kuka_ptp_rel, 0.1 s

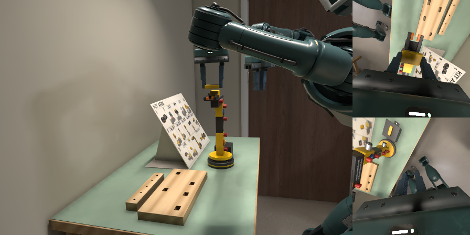R joints 117 39 -92 116 -65 93 107, 359 -118 1070, 1 0 -100, -49 -87 0, 20. L joints 112 28 -89 92 110 -101 -6, 447 99 1098, 0 0 -100, 95 31 0, 47. Torso joints 363. Base. Camera 3 922 1164, 58 -79 -18, -81 -58 -5

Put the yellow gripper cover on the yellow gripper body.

L: PTP_REL {A1 -0.22, A2 0.04, A3 -0.08, A4 0.20, A5 -0.19, A6 0.21, A7 0.09}
L: GRIP(37.6)
